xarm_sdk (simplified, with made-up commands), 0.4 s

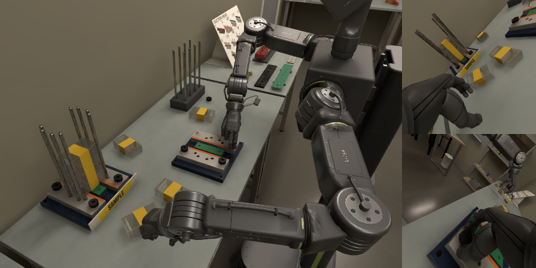R 320 118 53, 0 0 -100, -20 98 0, 42, tips 12 12 104, 20 67 105, 6 67 106, -8 34 55, -18 33 50. L 337 586 101, 0 0 -100, -98 20 0, 43, tips 13 -11 104, 20 -67 105, 5 -67 105, -8 -34 55, -18 -32 50. Base. Camera 103 882 691, 33 -72 -61, -91 -42 1
right.set_servo_cartesian([319.6, 118.5, 53.4, -179.9, 0.2, -168.5])
right.set_gripper_position(442)
right.move_thumb(12.3, 12.2, 104.3)
right.move_index(20.4, 66.8, 105.3)
right.move_middle(5.7, 66.5, 105.6)
right.move_ring(-8.5, 33.9, 55.2)
right.move_little(-18.0, 33.0, 50.0)
left.set_servo_cartesian([337.4, 586.4, 101.0, 179.8, 0.0, -101.4])
left.set_gripper_position(451)
left.move_thumb(13.0, -11.4, 104.3)
left.move_index(20.3, -66.9, 105.2)
left.move_middle(5.1, -66.8, 105.0)
left.move_ring(-8.2, -34.1, 55.2)
left.move_little(-18.1, -32.4, 50.3)
base.move(0.0, 0.0, 0.0)

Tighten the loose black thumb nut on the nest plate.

right.set_servo_cartesian([318.0, 118.2, 53.9, -179.8, 0.2, -168.6])
right.set_gripper_position(309)
right.move_thumb(13.3, 19.3, 104.4)
right.move_index(19.4, 61.3, 105.3)
right.move_middle(5.7, 59.2, 104.6)
right.move_ring(-8.5, 34.2, 54.8)
right.move_little(-17.8, 33.0, 50.0)
left.set_servo_cartesian([337.6, 586.2, 101.1, 179.8, 0.1, -101.4])
left.set_gripper_position(450)
left.move_thumb(12.8, -11.5, 104.3)
left.move_index(20.3, -66.7, 105.1)
left.move_middle(4.6, -66.6, 105.0)
left.move_ring(-8.3, -33.5, 54.5)
left.move_little(-18.0, -32.4, 50.4)
base.move(-0.1, 0.0, 0.0)
